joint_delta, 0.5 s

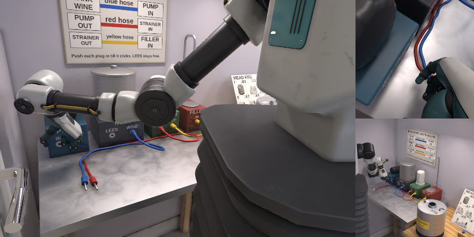R joints 35 11 58 -7 -98 151, 531 -402 64, 46 -1 -89, -80 -43 -42, 41, tips 16 10 117, 14 88 123, 7 43 74, -10 40 66, -22 39 60. Torso joints 430. Base. Camera 234 284 433, -11 -93 -35, -99 9 6

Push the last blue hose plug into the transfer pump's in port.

R410481687448480133511t500491507i501504503m500500500r500500500l500500500 B500500500
